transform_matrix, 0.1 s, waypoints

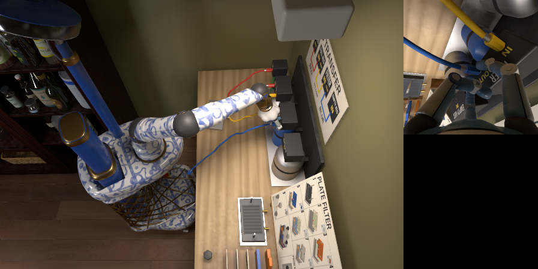R 615 -202 988, 32 -16 -93, 84 -41 36, 31, tips 0 28 102, 19 9 142, -19 9 143. Base. Camera 88 -752 2154, 15 48 -86, 90 -42 -7
matrix: 0.438 0.839 0.323 0.615 0.899 -0.409 -0.157 -0.202 0.001 0.359 -0.933 0.988; gripper: 0.031; thumb: 0.000 0.028 0.102; index: 0.019 0.009 0.142; middle: -0.019 0.009 0.143
base: 0.000 0.000 0.000

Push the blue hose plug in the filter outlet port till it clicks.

matrix: 0.438 0.840 0.321 0.614 0.899 -0.410 -0.155 -0.202 0.001 0.356 -0.934 0.987; gripper: 0.033; thumb: 0.000 0.029 0.103; index: 0.020 0.012 0.147; middle: -0.020 0.011 0.146
base: 0.000 0.000 0.001
